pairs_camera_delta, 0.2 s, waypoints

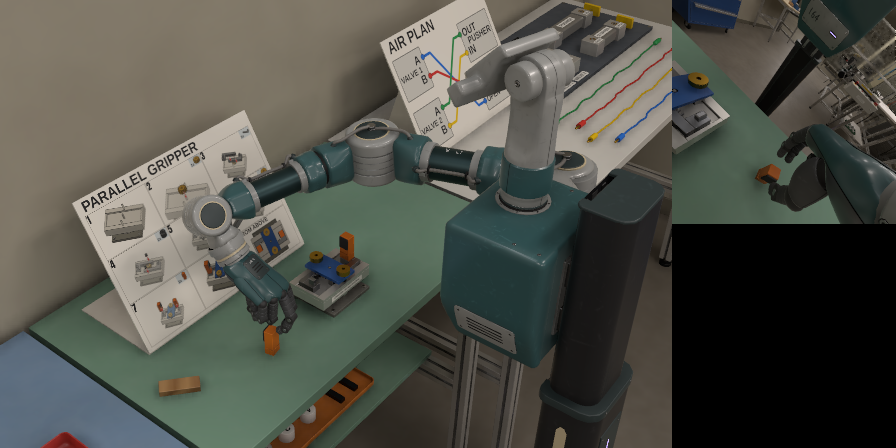R -116 166 1628, 0 81 58, 88 28 -38, 37, tips 15 21 125, 23 73 126, 6 73 126, -10 40 66, -21 39 60. Base. Camera 1162, 0 -81 -59

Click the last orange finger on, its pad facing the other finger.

position x=+0 y=+4 z=+2 rotation rx=+0.0 ry=-0.4 rz=-0.3 grip=+1 thumb thumb_x=+0 thumb_y=-1 thumb_z=+0 index index_x=+0 index_y=+0 index_z=+0 ring ring_x=+0 ring_y=+0 ring_z=+0 little little_x=+0 little_y=+0 little_z=+0 | base forward=+0 left=+0 turn_left=+0.0
